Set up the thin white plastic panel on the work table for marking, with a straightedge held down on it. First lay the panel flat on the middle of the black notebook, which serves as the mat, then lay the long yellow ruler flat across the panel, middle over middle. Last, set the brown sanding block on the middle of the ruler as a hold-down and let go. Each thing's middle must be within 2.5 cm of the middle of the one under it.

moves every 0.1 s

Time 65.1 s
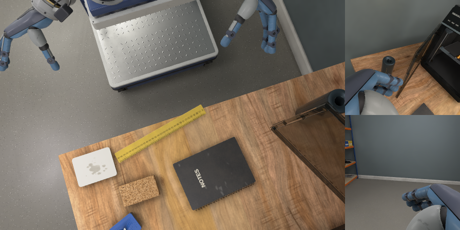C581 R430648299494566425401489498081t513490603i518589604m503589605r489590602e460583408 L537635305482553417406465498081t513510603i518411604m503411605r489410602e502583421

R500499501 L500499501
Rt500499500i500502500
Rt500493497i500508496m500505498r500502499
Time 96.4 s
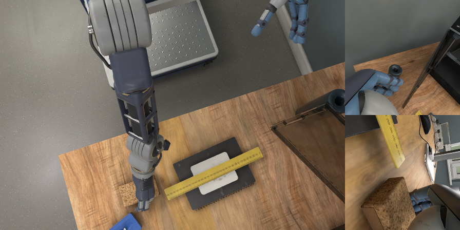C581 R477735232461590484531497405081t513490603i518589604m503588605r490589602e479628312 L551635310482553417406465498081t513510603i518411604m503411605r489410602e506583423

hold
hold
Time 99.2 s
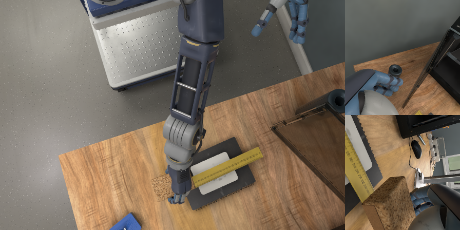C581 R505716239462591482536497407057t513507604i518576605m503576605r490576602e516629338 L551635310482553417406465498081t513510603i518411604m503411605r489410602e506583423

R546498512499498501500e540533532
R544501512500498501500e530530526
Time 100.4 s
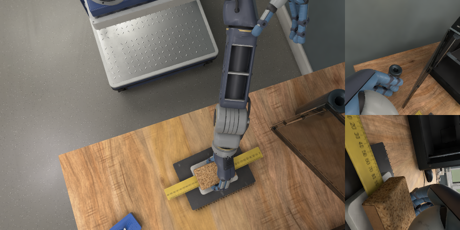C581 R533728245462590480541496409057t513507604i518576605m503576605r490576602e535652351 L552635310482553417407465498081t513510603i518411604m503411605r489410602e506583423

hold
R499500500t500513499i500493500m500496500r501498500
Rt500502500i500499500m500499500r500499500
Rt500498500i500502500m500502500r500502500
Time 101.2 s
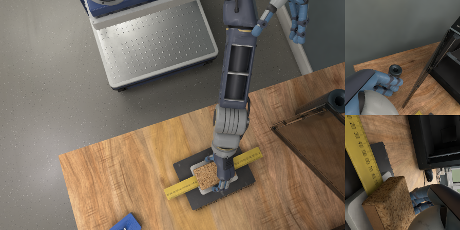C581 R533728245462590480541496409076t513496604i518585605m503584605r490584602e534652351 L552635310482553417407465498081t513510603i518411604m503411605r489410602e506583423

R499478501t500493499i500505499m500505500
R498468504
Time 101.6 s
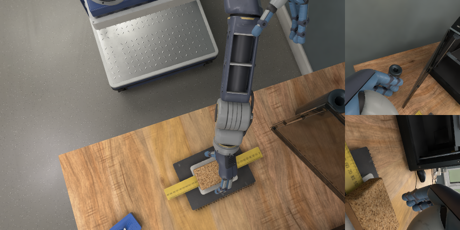C581 R532715247462590480541496409081t513489603i518589604m503589605r490590602e534644355 L552635310482553417407465498081t513510603i518411604m503411605r489410602e506583423

R483464531
R479471537e489456529
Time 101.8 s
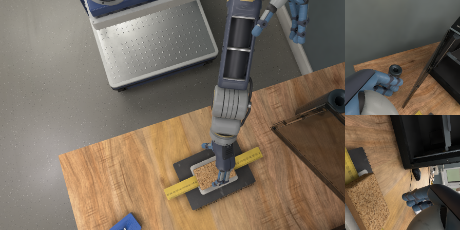C581 R528707254463590479541496409081t513489603i518589604m503589605r490590602e533635362 L552635310482553417407465498081t513510603i518411604m503411605r489410602e506583423

R478478538e488462529
R480483535e493477529
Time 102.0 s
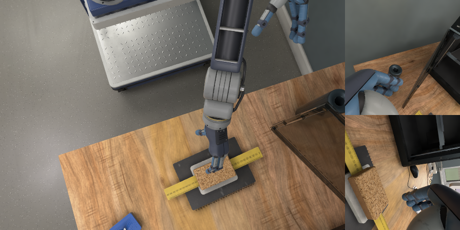C581 R523702262463590479541496409081t513489603i518589604m503589605r490590602e530626368 L552635310482553417407465498081t513510603i518411604m503411605r489410602e506583423

R483486530e498488528
R486488524e498491522
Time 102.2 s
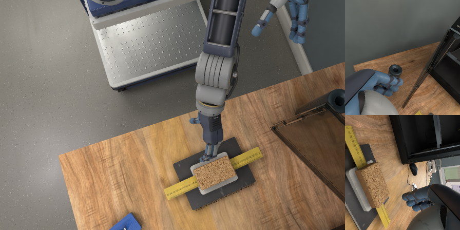C581 R520699269463590480541496409081t513489603i518589604m503589605r490590602e529622374 L552635310482553417407465498081t513510603i518411604m503411605r489410602e506583423

R489491518e498494517
R494495510
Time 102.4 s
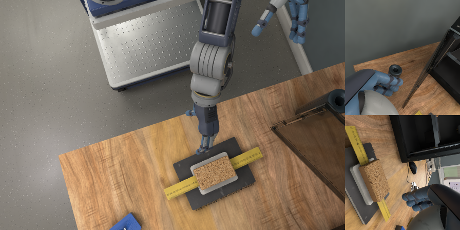C581 R517697273463590480541496409081t513489603i518589604m503589605r490590602e528620378 L552635310482553417407465498081t513510603i518411604m503411605r489410602e506583423

hold
hold
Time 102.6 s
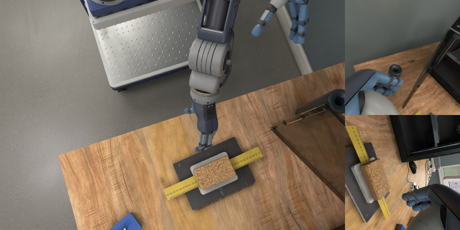C581 R517697274462590480540496409081t513489603i518589604m503589605r490590602e528620379 L552635310482553417407465498081t513510603i518411604m503411605r489410602e506583423

hold
hold
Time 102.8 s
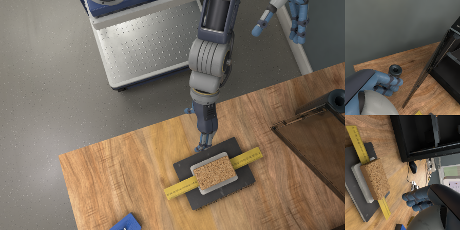C581 R517697274462590480540496409081t513489603i518589604m503589605r490590602e528620379 L552635310482553417407465498081t513510603i518411604m503411605r489410602e506583423

hold
hold
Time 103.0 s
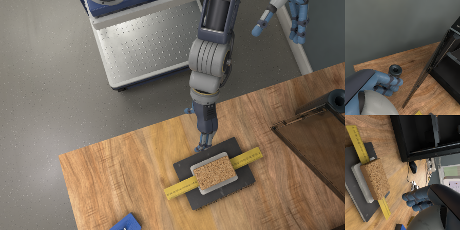C581 R517697274462590480540496409081t513489603i518589604m503589605r490590602e528620379 L552635310482553417407465498081t513510603i518411604m503411605r489410602e506583423

hold
hold
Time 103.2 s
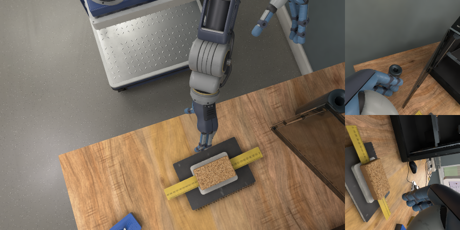C581 R517697274462590480540496409081t513489603i518589604m503589605r490590602e528620379 L552635310482553417407465498081t513510603i518411604m503411605r489410602e506583423

hold
hold
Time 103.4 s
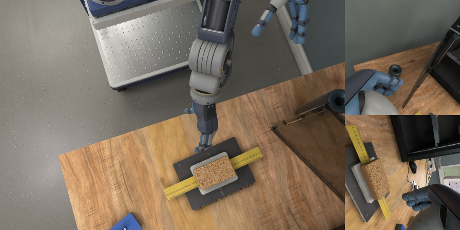C581 R517697274462590480540496409081t513489603i518589604m503589605r490590602e528620379 L552635310482553417407465498081t513510603i518411604m503411605r489410602e506583423

done
